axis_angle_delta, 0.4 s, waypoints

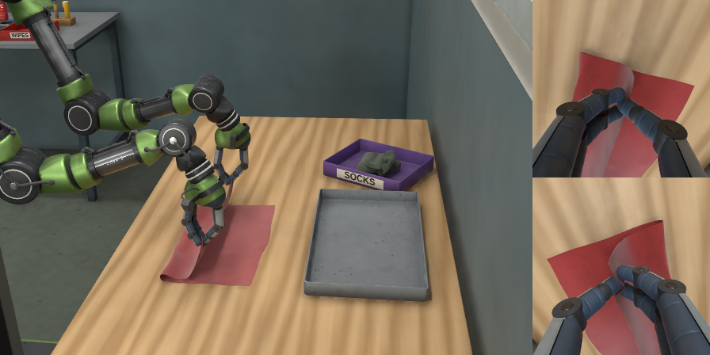R 604 -145 95, -12 0 -99, -97 21 12, 0, tips 0 -6 146, 12 4 147, -12 3 147. L 600 167 95, -12 0 -99, 97 21 -12, 0, tips 0 4 147, 12 -4 147, -12 -4 147. Base. Camera 979 -1461 877, -15 89 -43, 99 16 -3

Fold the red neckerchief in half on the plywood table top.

right position: 2.9 -0.1 -2.4; rotation: 0.09 0.93 -0.36 1.4; thumb: 0.0 1.5 -0.7; index: 0.0 -1.1 -0.5; middle: 0.0 -1.3 -0.6
left position: 3.0 -0.1 -2.3; rotation: 0.11 0.99 -0.04 1.3; thumb: 0.0 -1.5 -0.8; index: 0.0 1.2 -0.5; middle: 0.0 1.2 -0.5
base: 0.0 0.0 0.0
